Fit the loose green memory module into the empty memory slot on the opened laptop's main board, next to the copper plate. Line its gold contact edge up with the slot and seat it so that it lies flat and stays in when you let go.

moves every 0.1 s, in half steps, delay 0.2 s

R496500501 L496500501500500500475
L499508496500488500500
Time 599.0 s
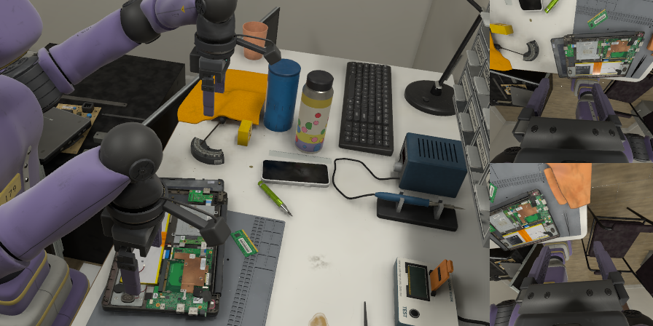C541 R471634352500600500479500402068e423611334 L490630442500600500479500402068e452608476

L505522487500470500500e503496488
L513538479500450500500e502492484
L517552471500432500500e509502478
L520558468500422498500
R498498501 L520560468499418498500
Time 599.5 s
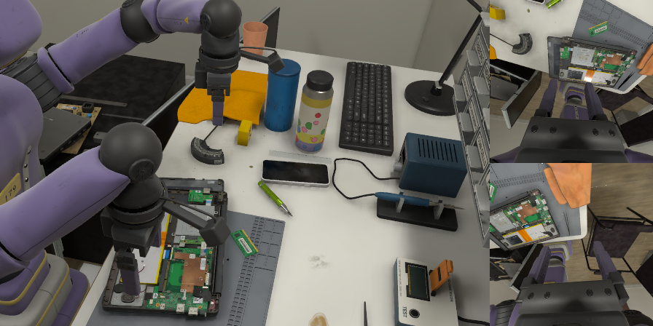C541 R471634352500600500479500402068e423611334 L493638437499600500515501401043e453607474

R498498501 L520562468498418500500
L518564469500418500500
L518564469500420498500
L518564469499420498500
L518568469499418498500
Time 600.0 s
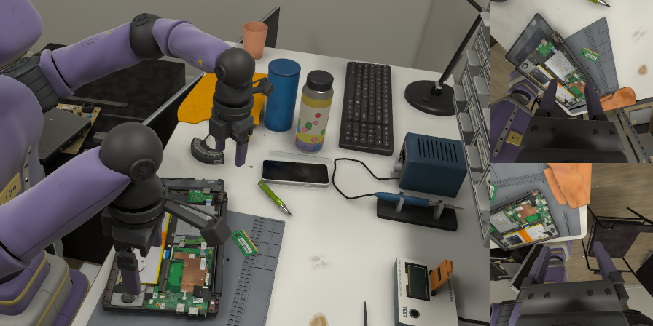C541 R471634352500600500479500402068e423611334 L499656428499600501579501439043e458613467

L519572472499418498500
L517574473499418498500
L516580475498418500500
L513576479498428500500
L508566483500442498500
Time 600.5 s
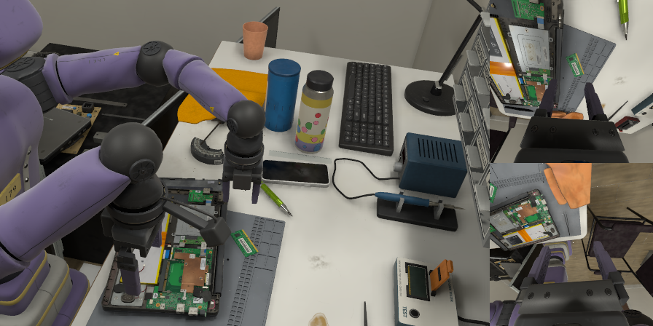C541 R471634352500600500479500402068e423611334 L505676420499600500599501512043e462623457

L503552488500458498500
L501536494499472498500
L498518500499484498500
L496506501
L495500503
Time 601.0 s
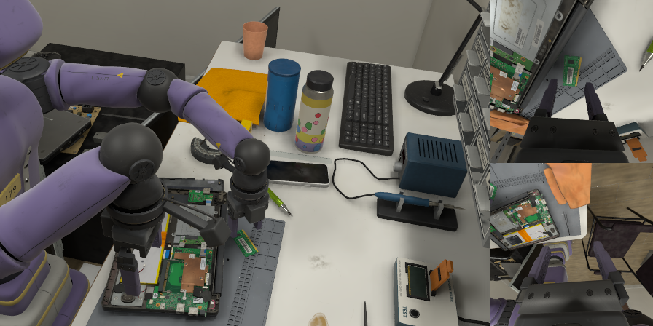C541 R471634352500600500479500402068e423611334 L507689417500600500589500547043e462630451

L495498503500500500500
hold
hold
L495512503
L495532503
L495536503
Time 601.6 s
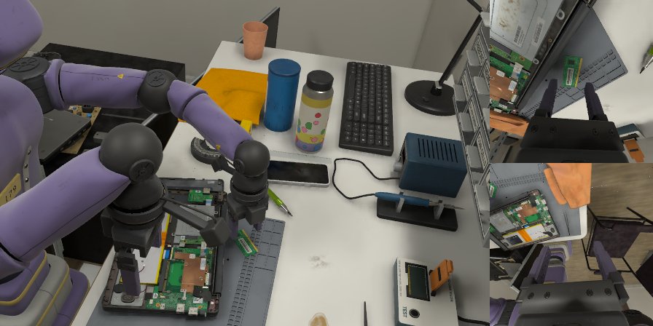C541 R471634352500600500479500402068e423611334 L507690417500600500588500547043e462631451

L495530503
L495518503
L493508502
L493504502
hold
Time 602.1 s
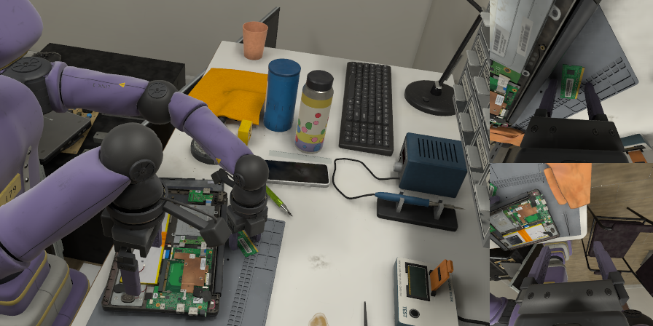C541 R471634352500600500479500402068e423611334 L507697417500600500588500547043e462635450

hold
L495502503500500500484
hold
hold
hold
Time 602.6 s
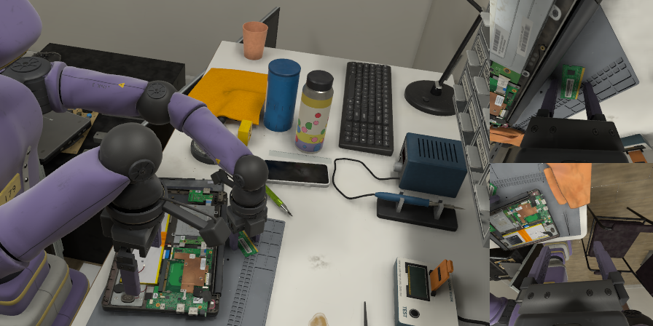C541 R471634352500600500479500402068e423611334 L507697417500600500588500547029e462636449

hold
L493502502500500500496
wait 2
L495498503
L495484503
L491466502500498500500
L484452496500484500500
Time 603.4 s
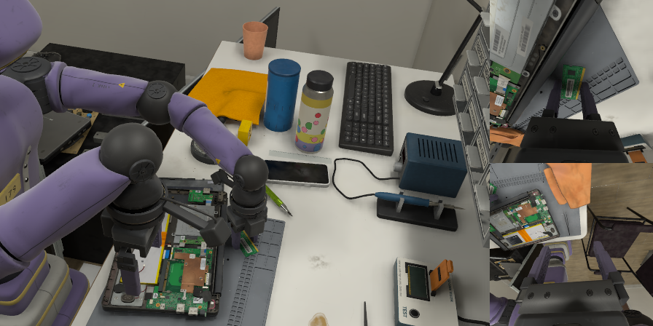C541 R471634352500600500479500402068e423611334 L507697417500600500588500547029e462635450

L476448490500466500500
L466464479500440500500
L458484471500418500500
L454496468500408500500
L456498471500404500500e496486489
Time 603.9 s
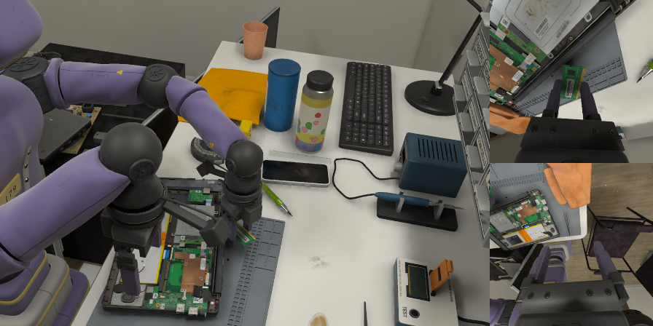C541 R471634352500600500479500402068e423611334 L502687413500600500567499575029e462627453

L456498471500404500500e496482483
L456498471500404502500e496484481
L456498471500404502500
L458498471500404500500
L458500471500404500500
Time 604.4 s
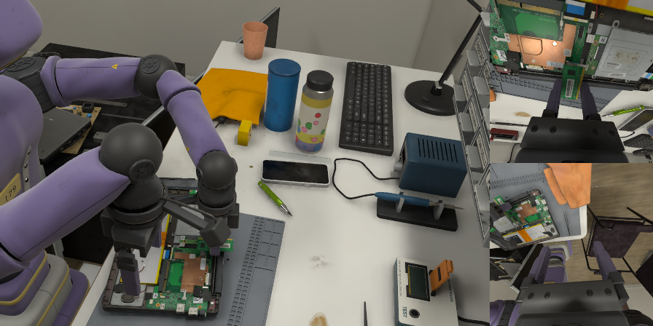C541 R471634352500600500479500402068e423611334 L490687404500600500483500598029e461621450

L459502472500404500500
L459502472498404500500
L459502474498408500500
L466502478500420500500
L473504483500436500500
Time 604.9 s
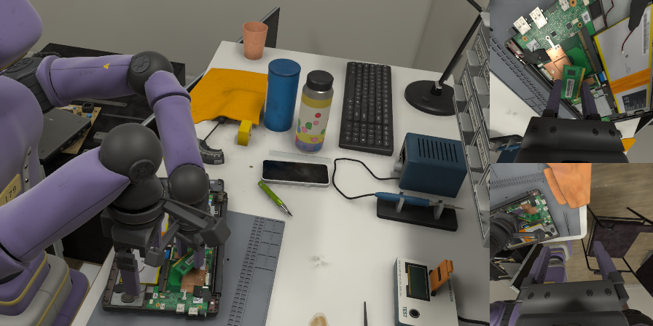C541 R471634352500600500479500402068e423611334 L479687396501600500412500547029e459617443

L482504490500458500500
L488502497500474502500
L494500501
hold
hold
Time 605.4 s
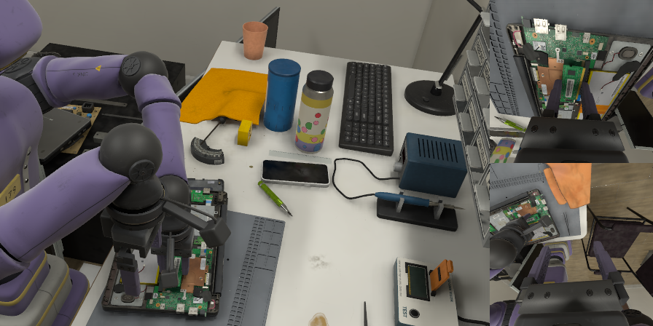C541 R471634352500600500479500402068e423611334 L474688392500600500400500504029e458615440

hold
hold
L497498505
hold
L497498503500498500500
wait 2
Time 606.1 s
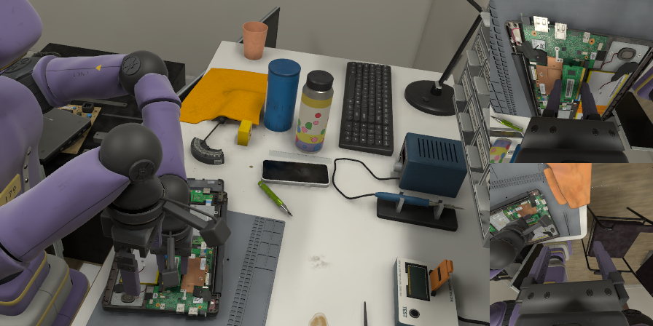C541 R471634352500600500479500402068e423611334 L474688392500600500400500503029e458615440

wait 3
L497506503499500498500
L500512502
L500512502
L498508501
L497504503
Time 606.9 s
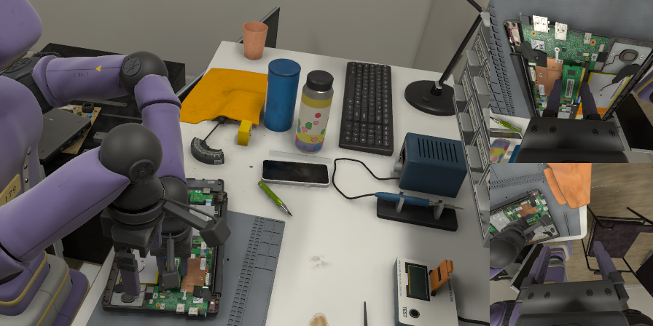C541 R471634352500600500479500402068e423611334 L474690392500600500400500503029e458616440

L497502503500500500514
L497500503500500500506
hold
hold
hold
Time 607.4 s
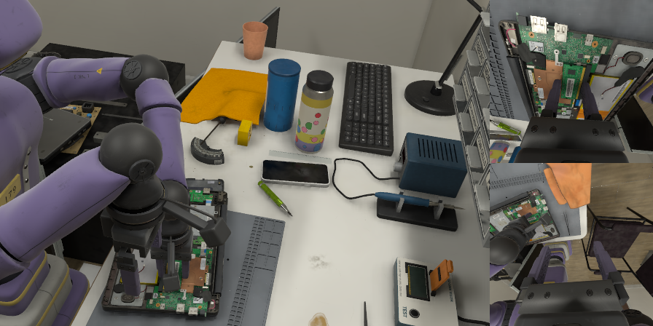C541 R471634352500600500479500402068e423611334 L474691392500600500400500503043e458617439

hold
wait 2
L498492501
L501486502499504496500
L517486498501516480500
L530488495502526467500
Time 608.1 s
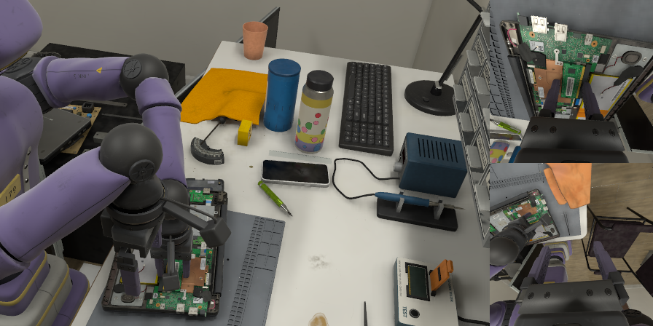C541 R471634352500600500479500402068e423611334 L475690392502600500400502504035e458616440

L521494497502520476500
L506502501
L500506502
L497508503
L495508503
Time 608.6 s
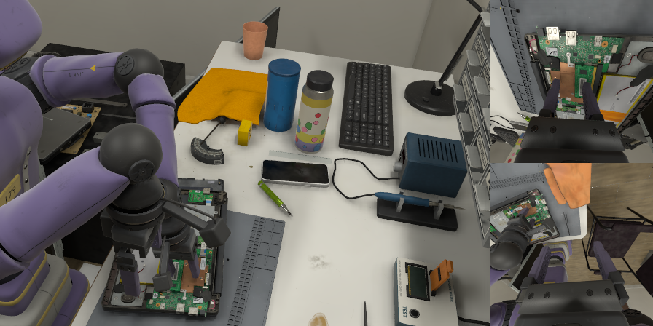C541 R471634352500600500479500402068e423611334 L479690391517598500403517517035e456613438

L495508503
hold
L495504503
L493504502
L491504502
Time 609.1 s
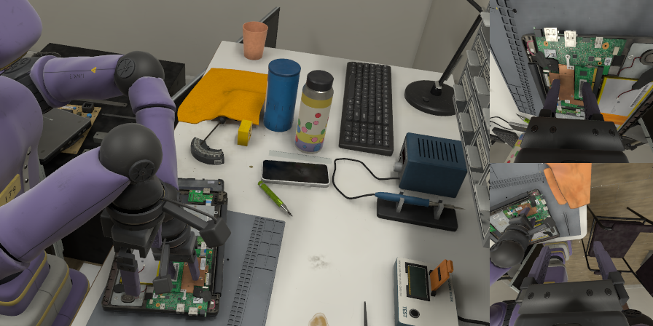C541 R471634352500600500479500402068e423611334 L479691391518598500403517517034e457614437

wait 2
L493504502
hold
L493502502
L493490502
L493474502499500504534
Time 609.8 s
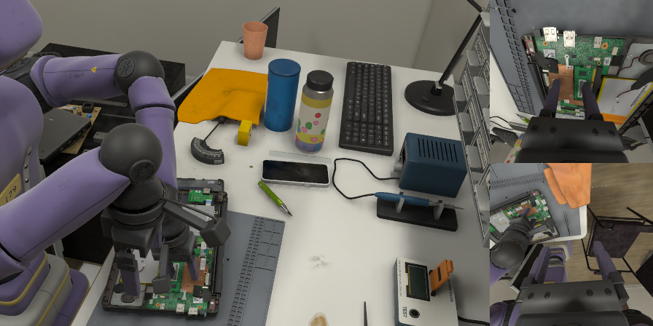C541 R471634352500600500479500402068e423611334 L479691391518598500403518517034e456614437

L495450503499500512500
L495432505500500518500
L493432504501500521500
L493440502500500518500
L496458501499500512500
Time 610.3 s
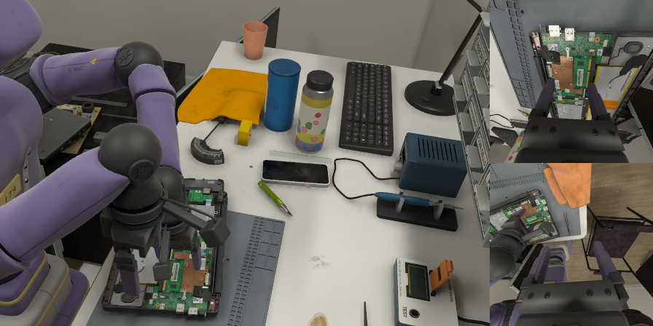C541 R471634352500600500479500402068e423611334 L478679391508600500402508517065e456610441

L496478501
L498490501
L497496503
hold
hold
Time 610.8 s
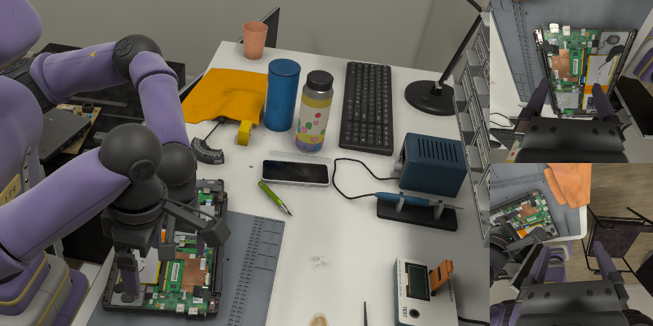C541 R471634352500600500479500402068e423611334 L477671391501600500401501517068e456609442

hold
hold
hold
hold
hold
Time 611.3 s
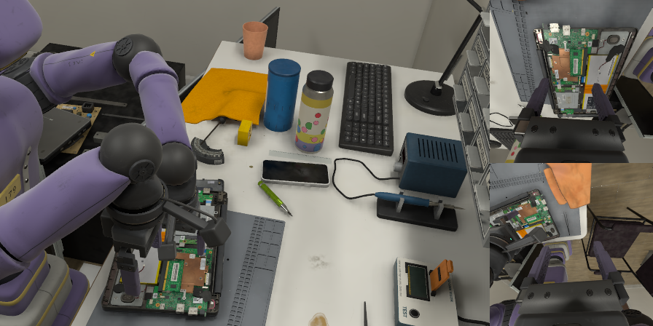C541 R471634352500600500479500402068e423611334 L477671391501600500401501517068e456609442

hold
hold
hold
hold
hold
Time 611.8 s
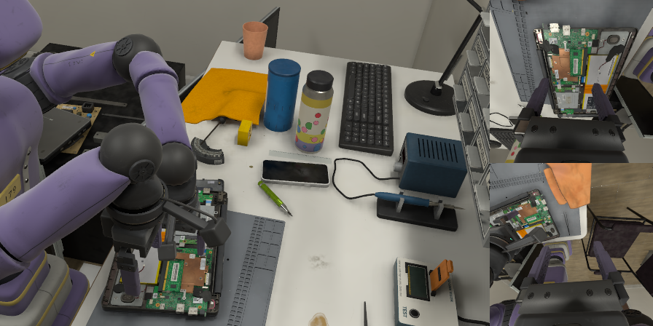C541 R471634352500600500479500402068e423611334 L477671391501600500401501517068e456609442

done
